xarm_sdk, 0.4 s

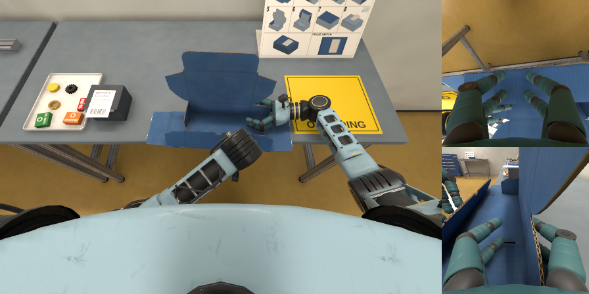R 489 -109 850, 8 95 -29, 100 -8 3, 39, tips 19 -28 131, 19 27 131, -19 28 131, -19 -28 131. L 358 -61 866, 43 -8 -90, 18 98 0, 30, tips 19 23 131, 19 -23 131, -19 -23 131, -19 22 131. Base. Head 0 66. Camera 109 -1 1419, 41 0 -91, 0 -100 0
right.set_servo_cartesian([489.0, -108.7, 850.2, 174.0, -73.0, 91.2])
right.set_gripper_position(300)
right.move_thumb(18.9, -28.2, 130.9)
right.move_index(18.6, 27.5, 130.7)
right.move_middle(-18.6, 27.9, 130.7)
right.move_ring(-18.6, -27.8, 131.1)
left.set_servo_cartesian([357.8, -60.6, 865.8, -179.9, 26.2, 169.7])
left.set_gripper_position(227)
left.move_thumb(18.6, 23.2, 131.1)
left.move_index(18.6, -22.8, 130.9)
left.move_middle(-18.6, -22.7, 130.9)
left.move_ring(-18.6, 22.3, 130.6)
base.move(0.0, 0.0, 0.0)
head.move(0.0, 66.0)

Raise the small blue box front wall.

right.set_servo_cartesian([488.0, -109.3, 841.9, 172.2, -72.1, 93.1])
right.set_gripper_position(190)
right.move_thumb(18.9, -28.1, 131.0)
right.move_index(18.6, 22.5, 130.7)
right.move_middle(-18.6, 26.7, 131.1)
right.move_ring(-18.6, -29.3, 131.4)
left.set_servo_cartesian([363.3, -61.5, 865.0, -180.2, 23.9, 170.4])
left.set_gripper_position(226)
left.move_thumb(18.6, 22.7, 131.1)
left.move_index(18.6, -22.7, 131.2)
left.move_middle(-18.6, -23.0, 131.0)
left.move_ring(-18.6, 26.8, 131.4)
